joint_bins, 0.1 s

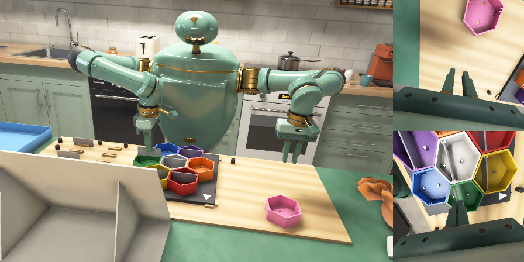R joints 123 26 -104 101 -104 98 -49, 502 -91 89, -1 0 -100, 100 2 -1, 2. L joints 131 62 -110 101 138 -112 74, 513 358 116, 0 0 -100, 1 -100 0, 18. Torso joints 208. Base. Camera 1271 144 531, -90 -9 -42, -13 99 6

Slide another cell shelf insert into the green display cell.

127 128 128 128 128 127 129 0 128 128 128 128 128 128 128 42 128 128 128 128
